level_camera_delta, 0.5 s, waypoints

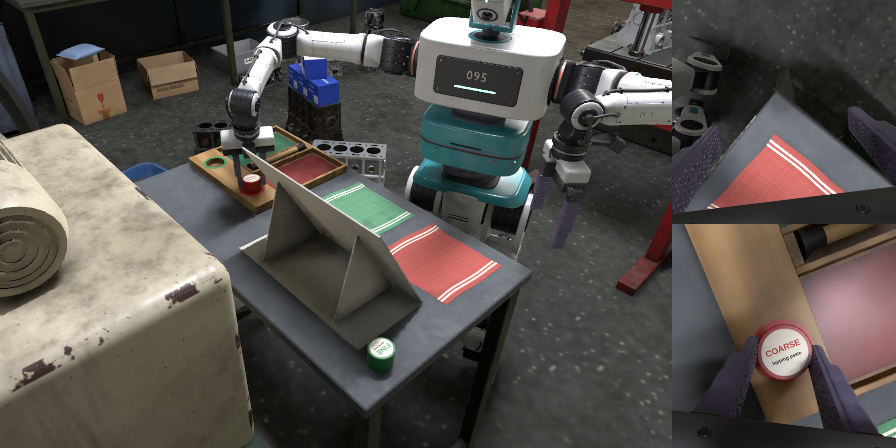R -228 762 1210, -5 97 23, 98 0 21, 51. L 453 669 897, 0 100 0, 0 0 -100, 128. Base. Camera 816, 0 60 80, 100 0 0

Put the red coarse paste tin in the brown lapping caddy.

R500507496508500502487 L499500500500500500500 B500500500
